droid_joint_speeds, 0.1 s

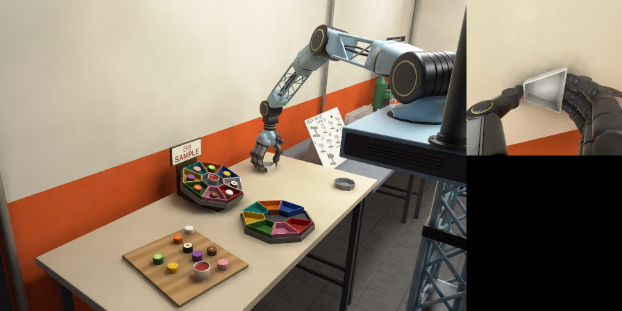R joints 35 79 14 61 -18 42 -90, 796 -379 29, 1 3 -100, 31 95 3, 70, tips 0 -48 176, 30 45 178, 0 45 178, -30 45 178. Torso joints 750. Camera -190 1100 717, 59 -73 -34, -77 -64 1

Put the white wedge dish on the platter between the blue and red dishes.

[0.00, -0.11, 0.00, 0.13, 0.00, -0.02, 0.03, 0.64, 0.000, 0.000, 0.000, 0.000, 0.000, 0.000, 0.000, 0.000, 0.000, 0.000, 0.000, 0.000, 0.001]
